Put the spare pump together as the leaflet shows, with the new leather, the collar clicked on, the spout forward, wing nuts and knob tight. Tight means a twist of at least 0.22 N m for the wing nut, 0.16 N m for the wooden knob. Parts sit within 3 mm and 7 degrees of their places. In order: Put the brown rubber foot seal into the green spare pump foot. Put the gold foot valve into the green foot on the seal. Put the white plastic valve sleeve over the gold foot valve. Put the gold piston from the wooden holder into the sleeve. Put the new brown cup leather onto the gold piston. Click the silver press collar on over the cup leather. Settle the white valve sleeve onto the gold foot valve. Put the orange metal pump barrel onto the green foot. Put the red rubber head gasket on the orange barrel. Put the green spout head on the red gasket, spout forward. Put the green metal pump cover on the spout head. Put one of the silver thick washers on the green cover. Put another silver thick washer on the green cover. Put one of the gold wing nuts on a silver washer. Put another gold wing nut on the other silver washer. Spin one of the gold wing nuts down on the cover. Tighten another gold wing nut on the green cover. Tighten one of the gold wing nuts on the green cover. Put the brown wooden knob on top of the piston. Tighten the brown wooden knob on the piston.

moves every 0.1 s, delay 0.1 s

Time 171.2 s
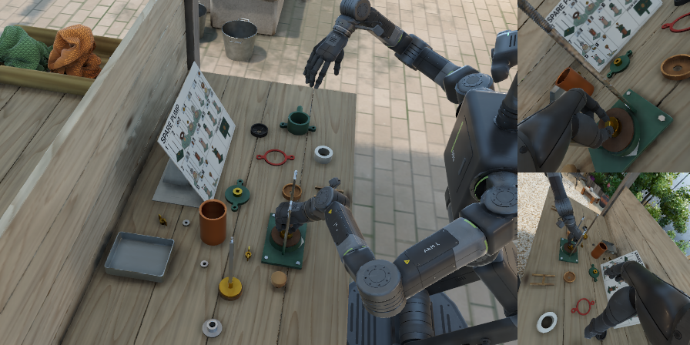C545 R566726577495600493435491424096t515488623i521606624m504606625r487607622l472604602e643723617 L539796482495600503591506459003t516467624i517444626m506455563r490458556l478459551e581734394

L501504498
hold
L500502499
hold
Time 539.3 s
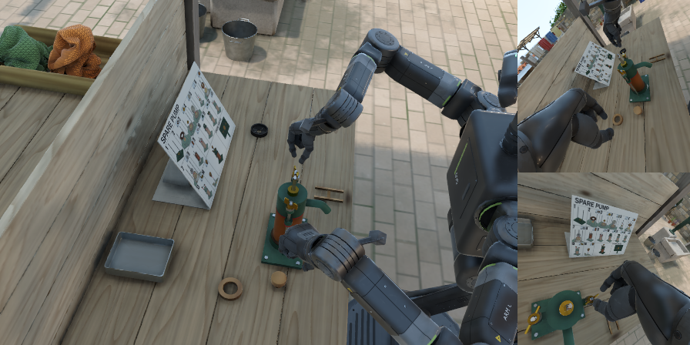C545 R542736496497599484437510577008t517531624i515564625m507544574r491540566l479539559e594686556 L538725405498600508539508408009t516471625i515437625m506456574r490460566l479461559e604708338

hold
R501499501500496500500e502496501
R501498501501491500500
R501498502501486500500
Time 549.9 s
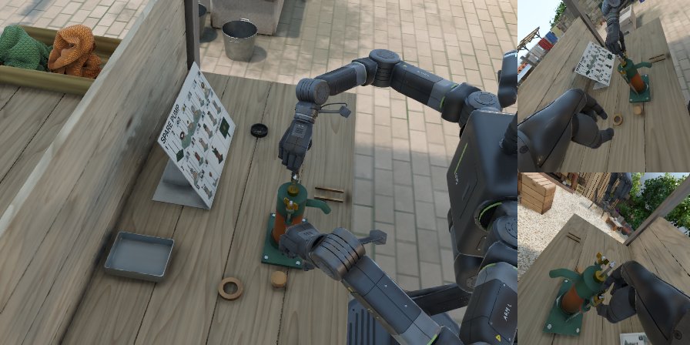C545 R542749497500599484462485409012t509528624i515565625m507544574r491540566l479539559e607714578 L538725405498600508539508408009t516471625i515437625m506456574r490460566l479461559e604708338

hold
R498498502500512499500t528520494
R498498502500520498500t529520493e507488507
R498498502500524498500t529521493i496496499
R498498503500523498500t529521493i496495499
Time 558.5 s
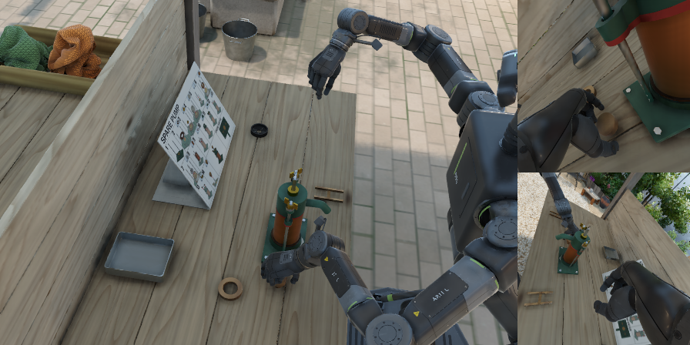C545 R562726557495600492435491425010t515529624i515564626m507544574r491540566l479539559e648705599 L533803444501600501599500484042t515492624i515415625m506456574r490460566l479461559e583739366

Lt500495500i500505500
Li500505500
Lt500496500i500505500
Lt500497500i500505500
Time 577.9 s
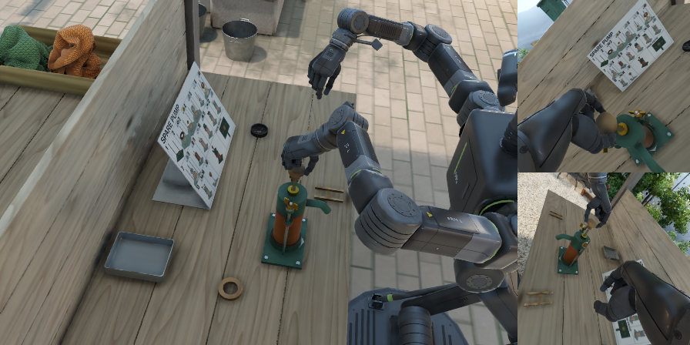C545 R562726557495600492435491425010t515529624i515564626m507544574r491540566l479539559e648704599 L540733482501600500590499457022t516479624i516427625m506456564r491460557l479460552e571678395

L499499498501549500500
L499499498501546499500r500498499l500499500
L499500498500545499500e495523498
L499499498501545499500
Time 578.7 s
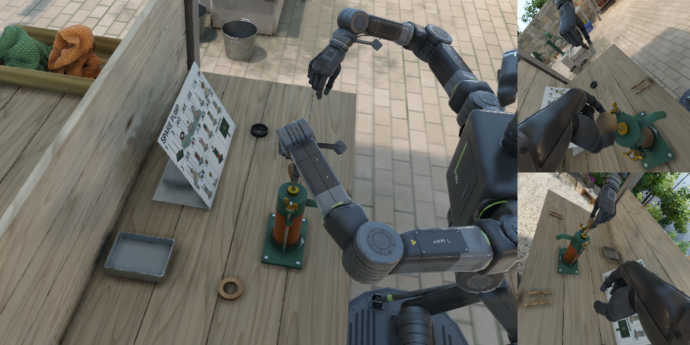C545 R562726557495600492435491425010t515529624i515564626m507544574r491540566l479539559e648704599 L539733481500600499477499403023t517479624i516427625m506455562r490457556l478458551e567697390

L501500499500558499500e496504560
L500500499499558499500
L501500499499548499500
L502500499499527499500
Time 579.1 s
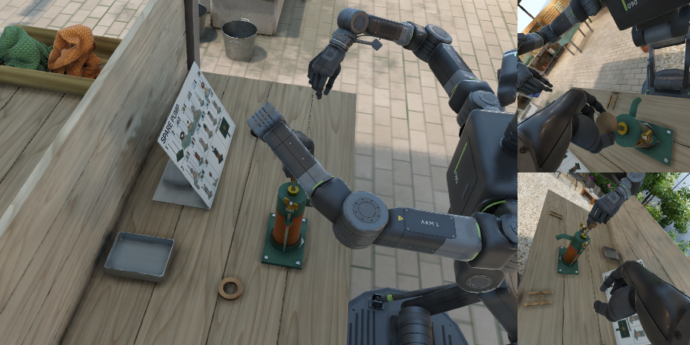C545 R562726557495600492435491425010t515529624i515564626m507544574r491540566l479539559e648704599 L538733481499600500415499448023t517478624i516427625m506455562r490457556l478458551e565699412

hold
hold
hold
L501500499500499500500t500482495i502519495
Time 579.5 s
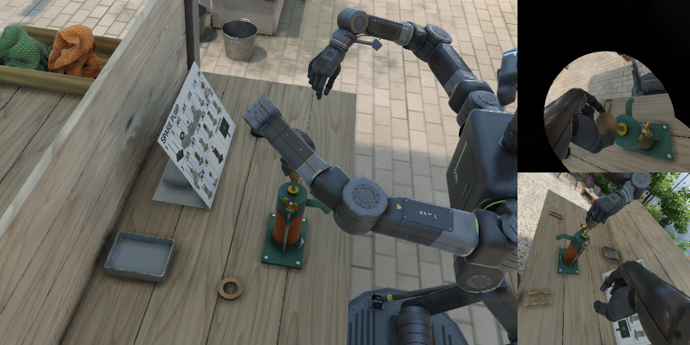C545 R562726557495600492435491425010t515529624i515564626m507544574r491540566l479539559e648704599 L539733481500600499408500461023t516478624i516427625m506455562r490457556l478458551e566699421

L501500500500497500500t500493499i501508499
L501499499500494500500t500501500i500499500
L501499498500489500500
L501500498500481500500t501501500i500498500e496501478
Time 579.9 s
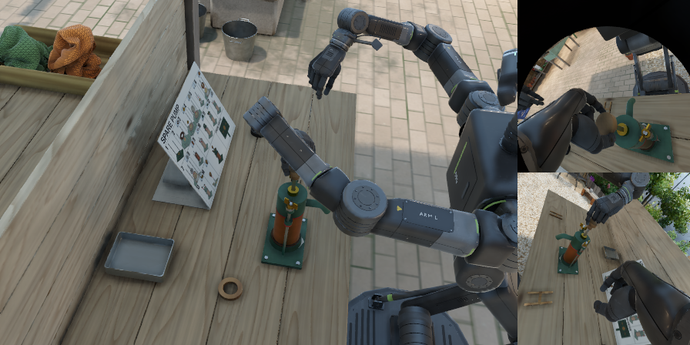C545 R562726557495600492435491425010t515529624i515564626m507544574r491540566l479539559e648704599 L539733481500600499410500455025t516480624i516426625m506455562r490457556l478458551e565699420

L501499498500472500500t501502500i500498500
L501499498500461500500t500506500i500495500m500500501r500500501l500500501
L501498499501451500500t499507500i499493500m500501505r500500503l501502503e502499446
L501498499501444500500t499505500i499495500m500501506r500501503l500501503
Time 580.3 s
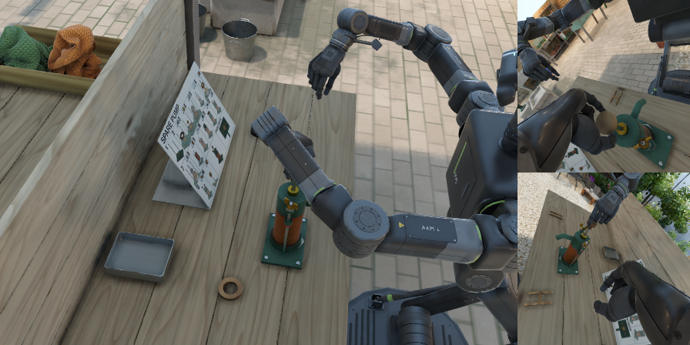C545 R562726557495600492435491425010t515529624i515564626m507544574r491540566l479539559e648704599 L539734481500600498446499416033t516486624i515420625m506455564r490457557l478459552e565700401

L501497499501444500500i499499500m500500506r500502506l501502505
Re499500500 L501498499501447501500i500501500m500500506r500501504l500501503e511475464
L501498499501450501500m500500505r500500504l500500503e513464475
L501498499501453500500m500501504r500500502l500500502
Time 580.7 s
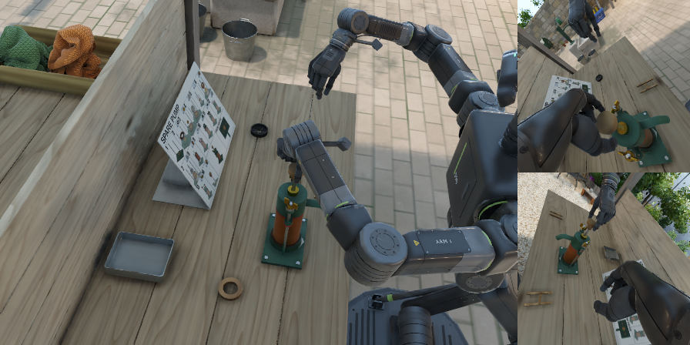C545 R562726557495600492435491425010t515529624i515564626m507544574r491540566l479539559e648704599 L539733481501600499510499400036t516488624i515419625m506456571r490459562l478461557e568695388

L501499499501454500500r500500502
L501499499501454500500m500500501r500500502l501500501
L501498500501453500500r500500502l501500501e508467518
L501499499500451500500r500501501
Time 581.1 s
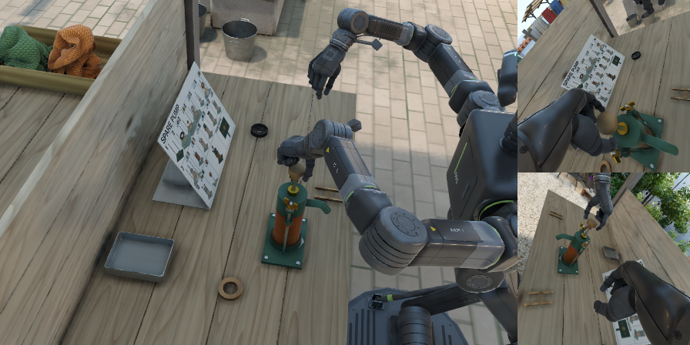C545 R562726557495600492435491425010t515529624i515564626m507544574r491540566l479539559e648704599 L539733482501600500568499426035t516488624i515419625m506457574r490459565l479460558e572681386

L501499499500448500500
L501499500500445500500e504477547
L500499499499444500500l500500501
L501498499499443500500
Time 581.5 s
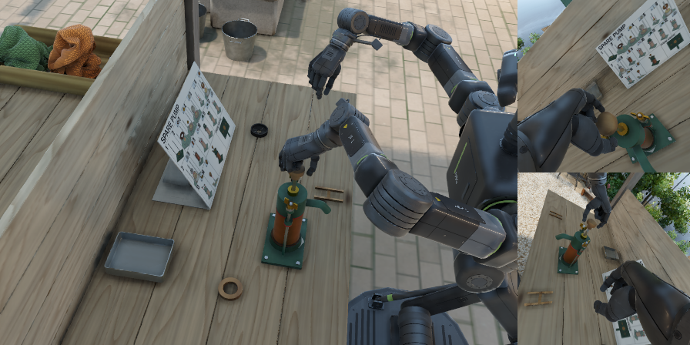C545 R562726557495600492435491425010t515529624i515564626m507544574r491540566l479539559e648704599 L539733482501600501600499490036t516488624i515419625m506456574r490460566l479461559e574670399

L501499499499443500500e506496556
L501499499499443500500
L501499499500442500500e501516550
L503499499500444500500e492536540
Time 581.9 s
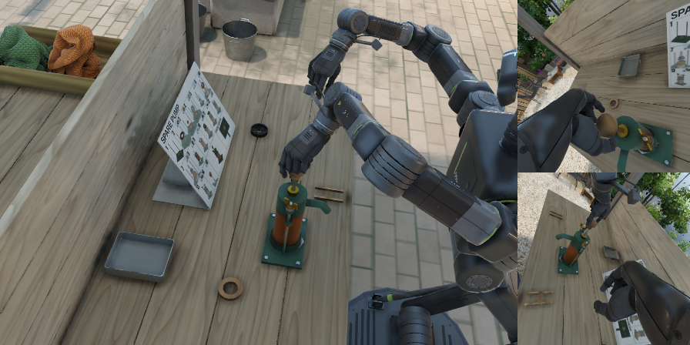C545 R562726557495600492435491425010t515529624i515564626m507544574r491540566l479539559e648704599 L538733483499600501577500564036t516488624i515419625m506456574r490460566l479461560e576667420

L503500499500461499500
L502501498499483499500e495520513
hold
hold
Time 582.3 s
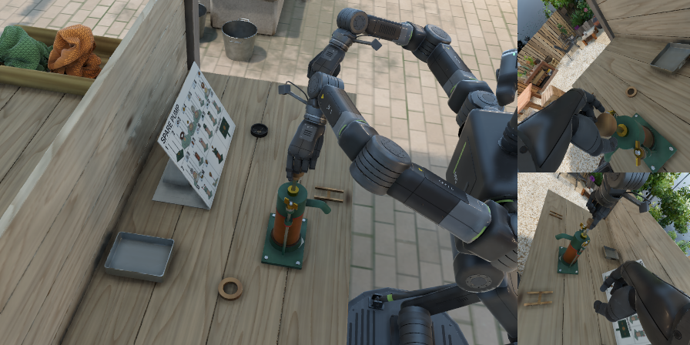C545 R562726557495600492435491425010t515529624i515564626m507544574r491540566l479539559e648704599 L538733483499600500541500591036t516488624i515419625m506456574r490460566l479461560e573678431

hold
hold
Lt499498500i500502500
L501499499501502500500t499493500i500507500e498503500
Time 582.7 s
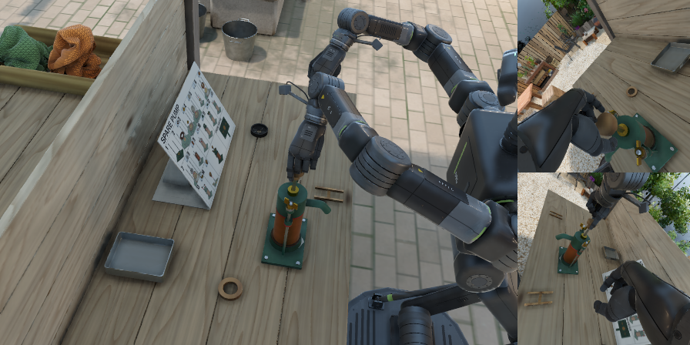C545 R562726557495600492435491425010t515529624i515564626m507544574r491540566l479539559e648704599 L538733483499600500541500591035t515488624i515419625m506456574r490460566l479461560e573678431

L501499498501504500500t500488500i500512500e498502496
L501499498500507500500t500493500i500507500e498502496
L501499499500513500500t501495499i501506499m500500499l500500499
L501499499500521500500t501486497i502513497m500500497r500500497l500500497e502487489
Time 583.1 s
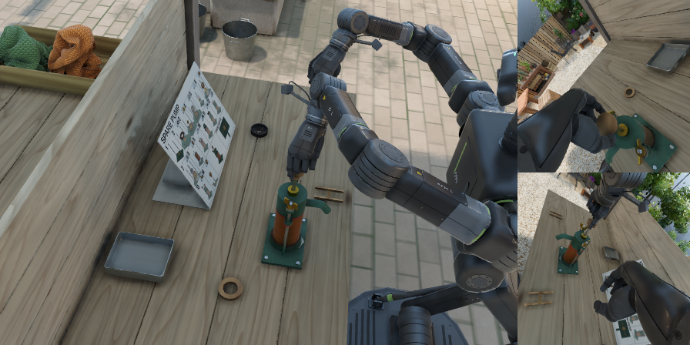C545 R562726557495600492435491425010t515529624i515564626m507544574r491540566l479539559e648704599 L538733483499600500551500586025t515481625i515426626m506456574r490460566l479461560e572679428

L501499498500536500500t501477495i503522494e505475477
L501499498500549500500t501477495i503523494m500500497r500500497l501500497
L501499498500556500500t501475494i503524493m500500497r500500497l501499498
L500499498500558500500m500500497l501499498
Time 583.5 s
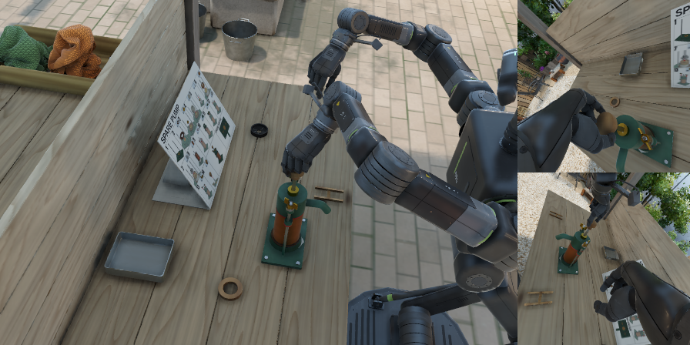C545 R562726557495600492435491425010t515529624i515564626m507544574r491540566l479539559e648704599 L539733483500600500586500550023t516480624i515428625m506456571r490460562l479460556e573672420

L500499498501558500500m500500497r500500497l500500498
L501499498501558499500m500500497l500500498e497514447
L501499498500557500500m500500497r500499497l500500498
L501499498500556500500
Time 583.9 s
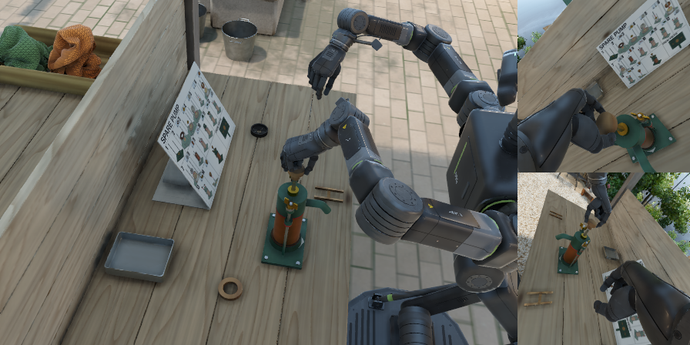C545 R562726557495600492435491425010t515529624i515564626m507544574r491540566l479539559e648704599 L539733482501600500596499472023t516479624i515428625m506456567r490460559l479460554e571675398

L501498498501553500500t500476493m500500497r500499498l500499498
L500498498501549500500
L500499498501546500500e496524489
L499499498501545499500m500499499r499499499l500499499
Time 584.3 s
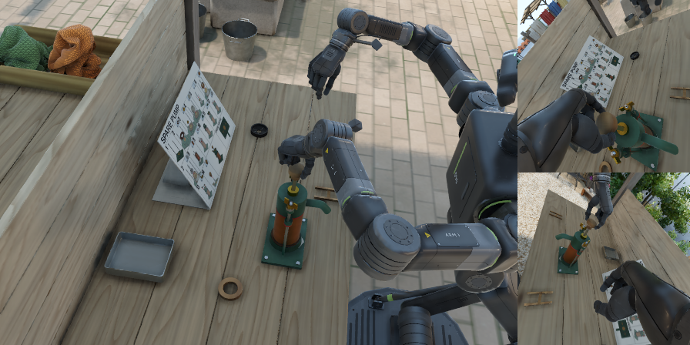C545 R562726557495600492435491425010t515529624i515564626m507544574r491540566l479539559e648704599 L540733482500600499547499411022t516479624i515427625m507456563r490459557l478459552e570688385

L499499498501545499500e492523508
L499499498500547499500
L500499498500550499500t499477494r500498499
L500499498500554499500e490517542
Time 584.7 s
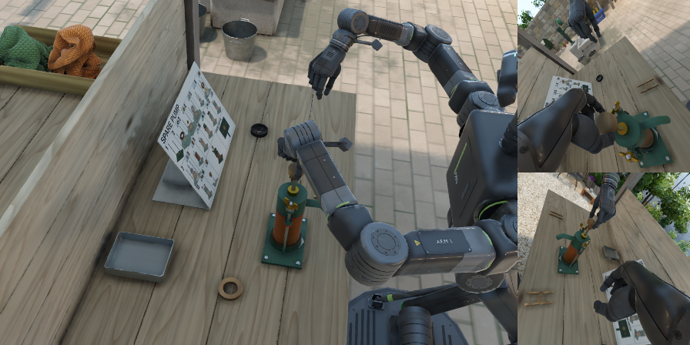C545 R562726557495600492435491425010t515529624i515564626m507544574r491540566l479539559e648704599 L539733481500600499483499401023t516479624i515427625m506455563r490458556l478458551e567697391

L500499498500557499500
L500499498500558499500
L500499499500558499500
L501499499500544499500e506493556
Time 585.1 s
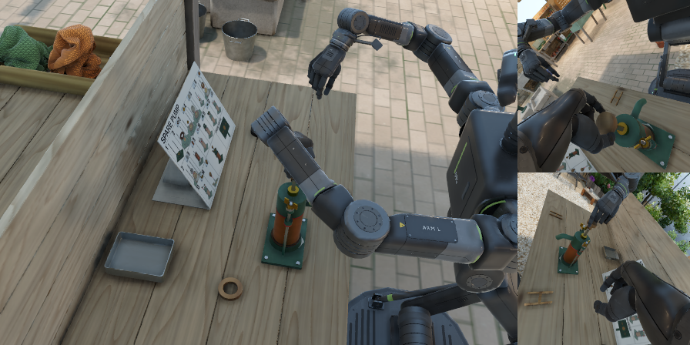C545 R562726557495600492435491425010t515529624i515564626m507544574r491540566l479539559e648704599 L539733481500600500424499435023t516479624i515427625m507455563r490457556l478458551e565700407

L501499499500523499500
L501499497499507500500
hold
hold
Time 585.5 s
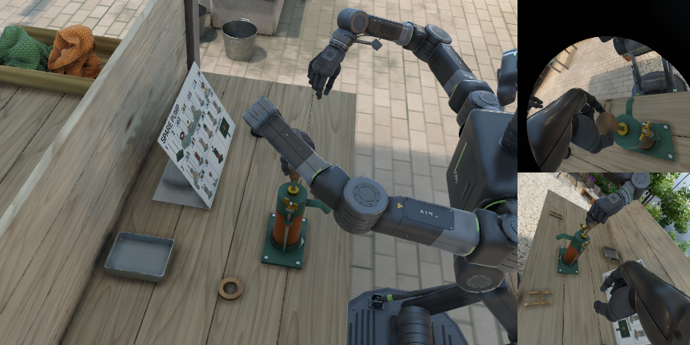C545 R562726557495600492435491425010t515529624i515564626m507544574r491540566l479539559e648704599 L538733481500600500408500461023t515479624i515427625m506455563r490457556l478458551e566698421

hold
L501499499500499500500t501484496i502518496
L501499499500497500500t500495499i500505499
L500499498500494500500t500501500i500499500
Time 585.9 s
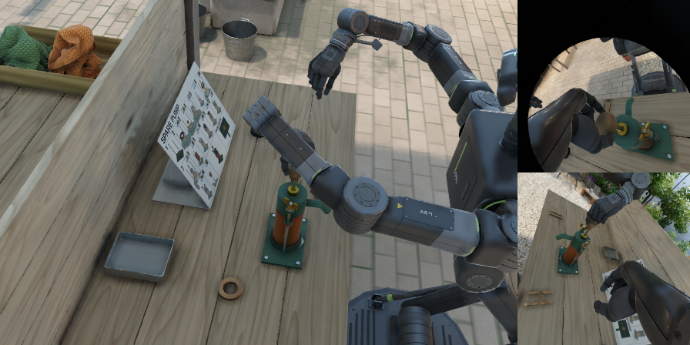C545 R562726557495600492435491425010t515529624i515564626m507544574r491540566l479539559e648704599 L539733481500600499409500459024t514479624i515427625m506455563r490457556l478458551e566698420

L500499498500489500500t500501500i500499500
L501499498500481500500t500502500i500499500
L501499498500473500500t500502500i500498500
L501499498500461500500t501507500i500494500m500501502r500501502l500501501e499502454
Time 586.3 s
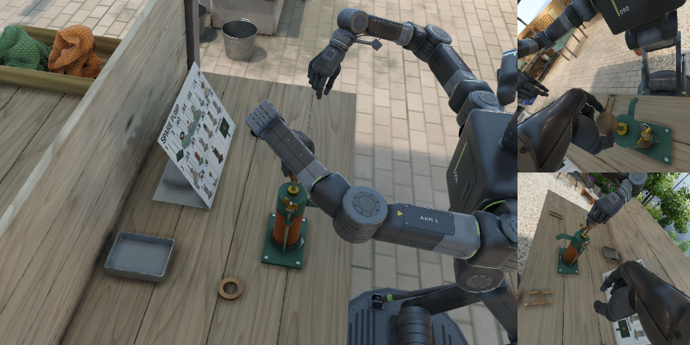C545 R562726557495600492435491425010t515529624i515564626m507544574r491540566l479539559e648704599 L539733481500600499418499442027t514481624i515424625m506455563r490457556l478458551e565699415

L501499499501450500500t501507500i500493500m500501506r500502504l500502504
L502498499501444500500t501505500m500502507r500504505l501503504e506493444
L502498499501444500500i500499500m500501507r500502506l501501505
Re500500500 L502498499501447500500i500501500m500500505r500500504e512474464
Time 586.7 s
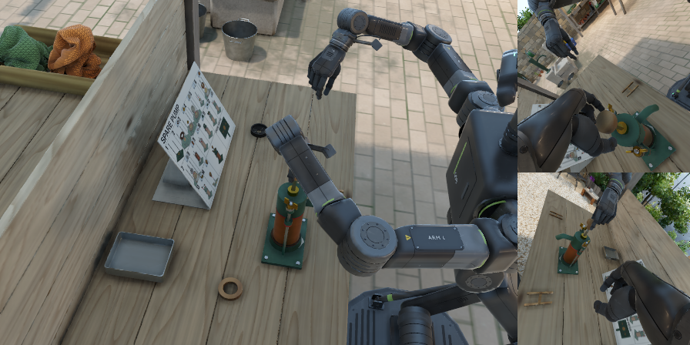C545 R562726557495600492435491425010t515529624i515564626m507544574r491540566l479539559e648704599 L539733481501600498474499404036t515488624i515417625m507457569r490460560l478461555e566698395

L502498500501450501500m500499504r500499503l500500503
L502498499501453501500i500501500r500500502e513461487
L501499499501455500500r500500502l500500502
L500499499501454500500r500500502
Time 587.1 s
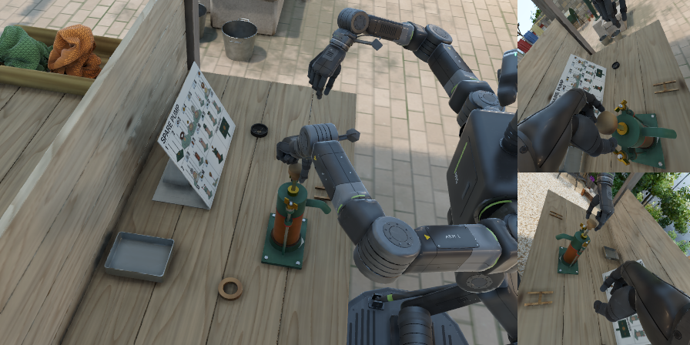C545 R562726557495600492435491425010t515529624i515564626m507544574r491540566l479539559e648704599 L539733482500600499541499409036t515488624i515418625m506457574r490460564l478461558e570686385

L501499499500453500500
L501498499500451500500e507469528
L501498499500448500500
L500498500500445500500
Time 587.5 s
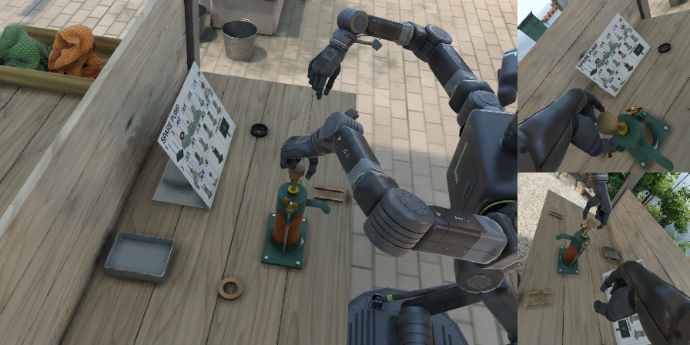C545 R562726557495600492435491425010t515529624i515564626m507544574r491540566l479539559e648704599 L539733482501600500589499454036t515488624i515418625m506456574r490459566l478460559e574673391

L500498500500444500500e505483553
L501499499500443500500
L502499499499443500500e506495557
L502500499499443500500
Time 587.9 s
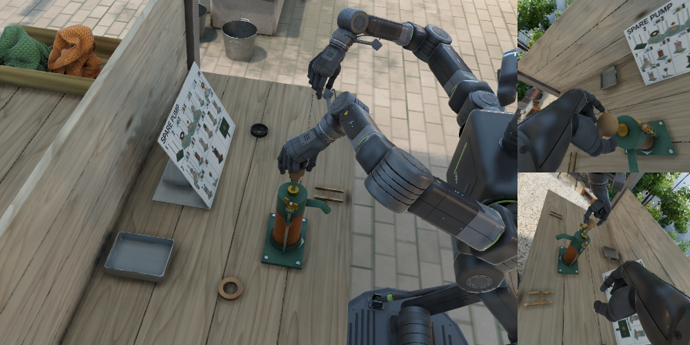C545 R562726557495600492435491425010t515529624i515564626m507544574r491540566l479539559e648704599 L539733483500600502596500529036t515488624i515418625m506456574r490459566l478460559e576666410

L502499500500443500500e497522549
L502500499500444499500e489541541
L502501498500460498500e489538528
L502501498499482499500
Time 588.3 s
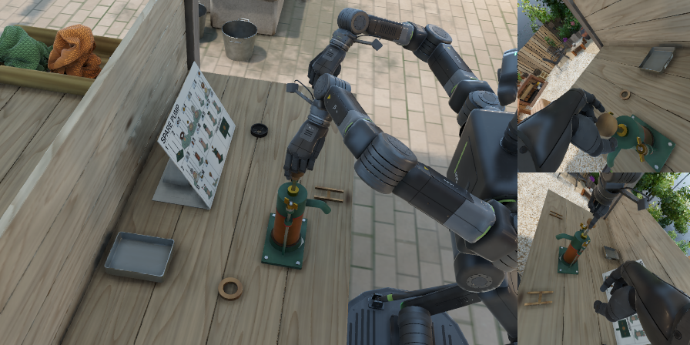C545 R562726557495600492435491425010t515529624i515564626m507544574r491540566l479539559e648704599 L538733483499600501548500588036t515488624i515418625m506456574r490459566l478460559e574674428

hold
hold
L502499499500500499500
hold
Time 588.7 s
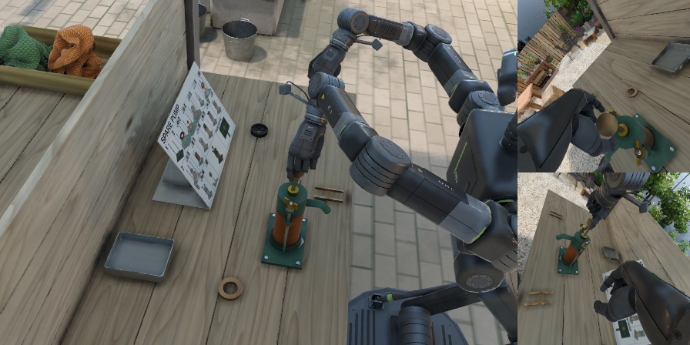C545 R562726557495600492435491425010t515529624i515564626m507544574r491540566l479539559e648704599 L538733483499600500541500591036t515488624i515418625m506456574r490459566l478460559e573678431

hold
L501500498t500495500i500504500
L501500498t500490500i500510500
L501500498501501500500t500488500i500512500
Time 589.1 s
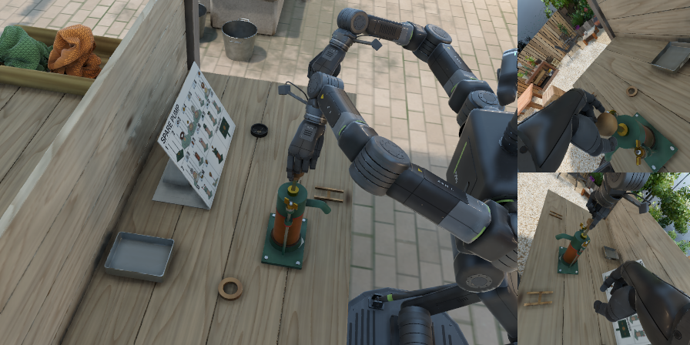C545 R562726557495600492435491425010t515529624i515564626m507544574r491540566l479539559e648704599 L538733483500600500541500591029t515484624i515423625m506456574r490459566l478460559e573678431

L501500498501502500500t500498500i500503500
L501500498500504500500t501492498i501508498m500500498r500500498l501500499
L501499499500507500500t501482496i502516496m500500497r500500497l501500497e497505496
L501499499500513500500t501477494i503521494m500500497
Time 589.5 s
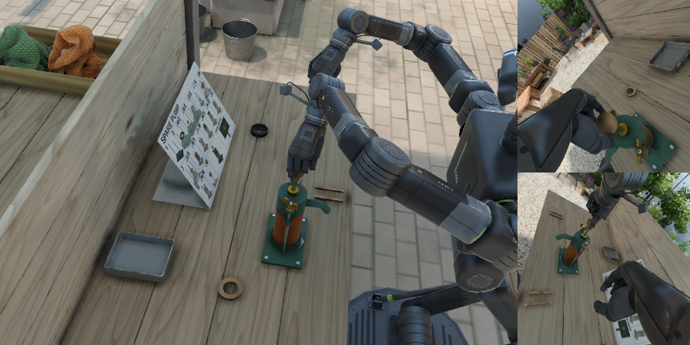C545 R562726557495600492435491425010t515529624i515564626m507544574r491540566l479539559e648704599 L538734483500600500545500589024t516481624i515427625m507456573r490459565l479460559e573678430

L501499499500521500500t501478495m500500497r500500497l500500497e501490486
L500498499500536501500t501476494i503523494m500500497r500500497e505475477
L501499498500549500500m500500497l500500498
L501499497500556500500m500500497r500500497l501499498
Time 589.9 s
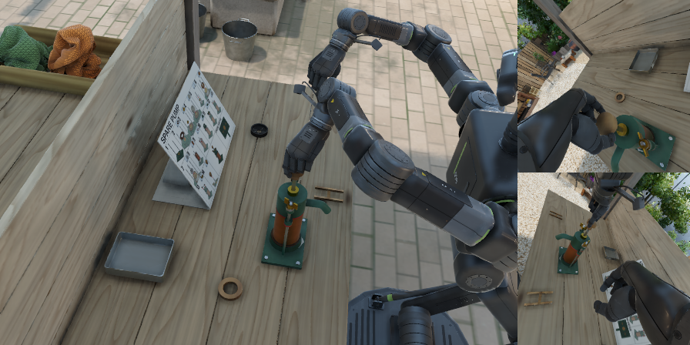C545 R562726557495600492435491425010t515529624i515564626m507544574r491540566l479539559e648704599 L538734483500600500575500566023t516480624i515428625m507456569r490460561l479460555e573675424

L501499498501557500500m500500497l501499498
L500499498501558500500
L501499498501558500500m500500497r500499498l500500498e497515448
L501499498500556500500
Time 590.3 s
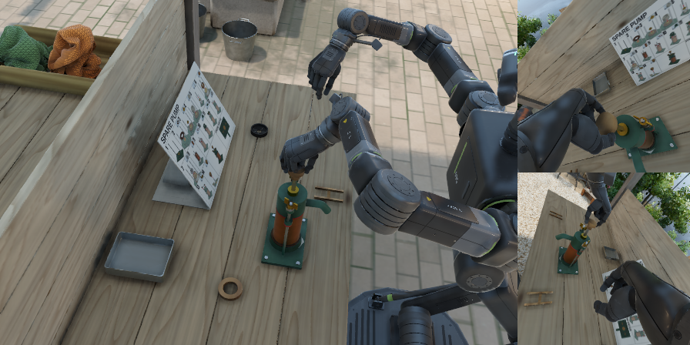C545 R562726557495600492435491425010t515529624i515564626m507544574r491540566l479539559e648704599 L539734483501600500600500492023t516480624i515428625m507456566r490460559l479459553e571675403

L501499498500556500500
L500499498501552499500t500476494m500499499r499499499l500499499e498525470
L500499498501548499500
L500499498501546499500
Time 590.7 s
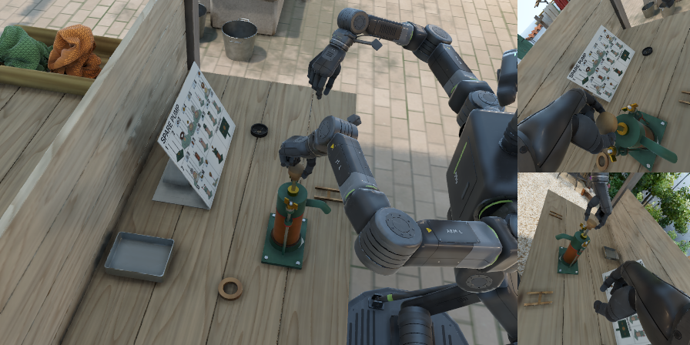C545 R562726557495600492435491425010t515529624i515564626m507544574r491540566l479539559e648704599 L539734482501600499560499420023t516479624i515427625m507455563r490458557l479459551e571685385

Re500500501 L500499498501545499500i503524493r500499499e494523498
L500500498501545499500
L500499498500547500500
L500499498500550499500
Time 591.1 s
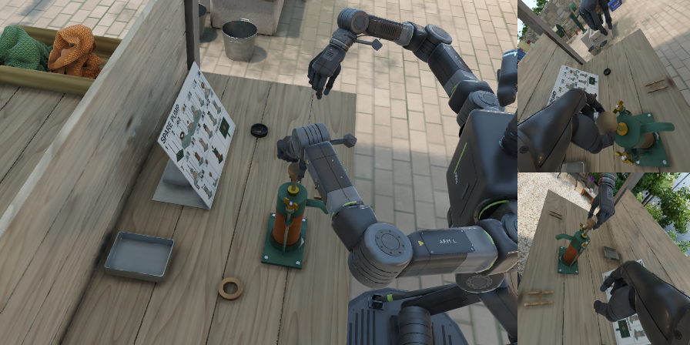C545 R562726557495600492435491425010t515529624i515564626m507544574r491540566l479539559e648704599 L539734482500600499500499400022t516478624i515427625m507455563r490457556l478458551e568695387

L500499498500553499500e490515542
L500500498500556499500
L500499498499558499500t499478494
L501500498499559499500
